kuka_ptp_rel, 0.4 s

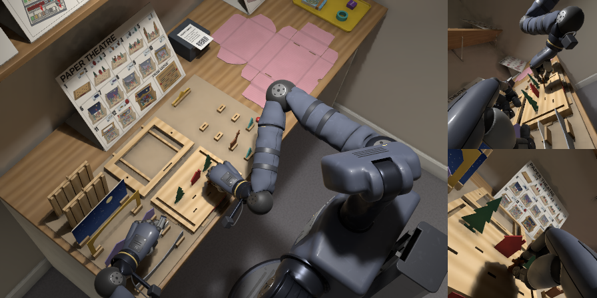R joints 84 11 -116 125 19 -114 115, 452 -32 887, 43 -20 -88, 89 -2 45, 0, tips 15 39 124, 16 54 126, 7 45 65, -10 42 57, -22 41 52. L joints 14 57 -11 107 120 -67 -63, 445 217 947, 10 -52 -85, -17 83 -53, 18, tips 17 -24 106, 17 -70 108, 6 -43 74, -10 -40 66, -22 -39 60. Torso joints 662. Base. Camera 83 539 2194, 27 -45 -85, -80 -60 7

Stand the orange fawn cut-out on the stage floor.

R: PTP_REL {A1 1.59, A2 6.44, A3 6.30, A4 0.28, A5 8.68, A6 11.33, A7 -4.76}
L: PTP_REL {A1 0.14, A2 0.01, A3 -0.07, A4 0.08, A5 -0.06, A6 0.03, A7 0.17}
L: GRIP(17.9)
